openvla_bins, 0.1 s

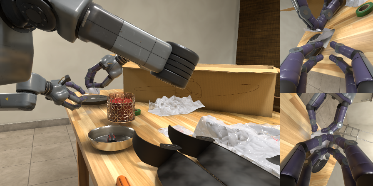R -229 -46 1094, -76 57 32, -60 -80 2, 0, tips 22 -6 176, 22 7 177, -22 9 178, -22 -7 177. L -282 24 1087, 52 23 82, 46 73 -50, 16, tips 22 18 176, 22 -18 176, -22 -17 176, -22 18 176. Camera 296, 0 -98 -18

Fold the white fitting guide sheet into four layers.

128 128 128 128 128 128 0 128 128 128 128 128 128 128 128 128 128 128 128 128 128 128 127 127 126 27 128 128 128 128 128 128 128 128 128 128 128 128
